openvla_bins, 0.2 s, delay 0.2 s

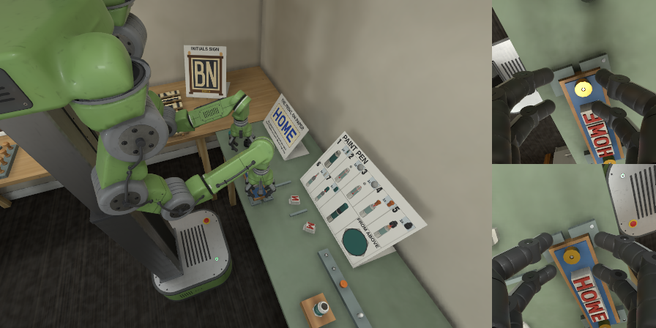R 56 112 960, 2 62 78, -100 0 3, 39, tips 19 -28 147, 18 27 147, -18 27 147, -18 -27 147. L -17 -82 1117, 3 63 78, 100 0 -4, 39, tips 19 28 147, 18 -27 146, -18 -27 146, -18 27 147. Base. Camera 920, -1 -63 -78

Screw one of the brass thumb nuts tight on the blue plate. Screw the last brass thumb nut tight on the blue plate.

127 127 122 128 128 128 101 128 128 128 128 128 128 128 128 128 128 128 128 126 124 125 128 128 128 102 128 128 128 128 128 128 128 128 128 128 128 128 128 128 128
